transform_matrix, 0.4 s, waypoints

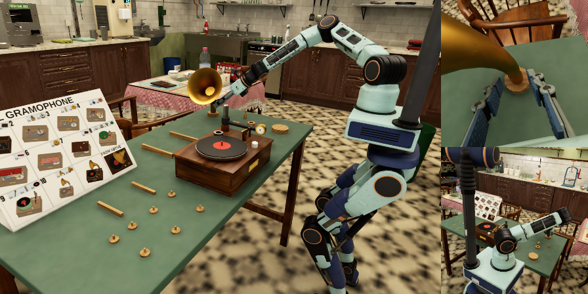R 758 -74 76, 72 10 -69, 14 -99 0, 48. Base. Camera -4 1244 530, 45 -79 -42, -86 -50 3
matrix: 0.680 0.140 0.719 0.758 0.093 -0.990 0.104 -0.074 0.727 -0.004 -0.687 0.076; gripper: 0.048
base: 0.000 0.000 0.000

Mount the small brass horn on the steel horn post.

matrix: 0.682 0.140 0.717 0.783 0.092 -0.990 0.106 -0.071 0.725 -0.007 -0.689 0.052; gripper: 0.044
